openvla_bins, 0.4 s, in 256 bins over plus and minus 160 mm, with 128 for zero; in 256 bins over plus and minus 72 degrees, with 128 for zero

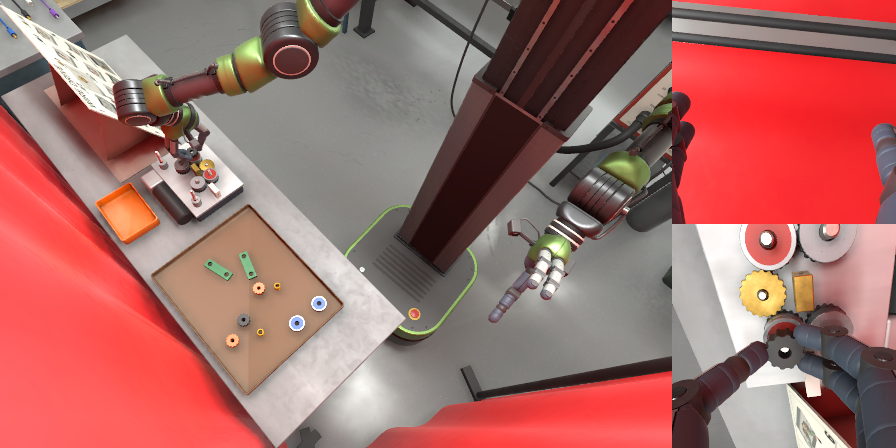R -371 -189 1077, -7 43 90, -76 56 -33, 18, tips 0 -19 145, 12 15 146, -12 16 146. L 290 125 674, -66 62 -43, -11 48 87, 126, tips 0 75 145, 12 -74 147, -12 -74 147. Base. Camera 1857, 7 -43 -90

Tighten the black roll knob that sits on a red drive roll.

129 129 128 122 164 205 6 128 128 128 128 128 128 128 128 128 128 128 128 128 128 128 255 128 128 128 128 128 128 128 128 128 128 128 128
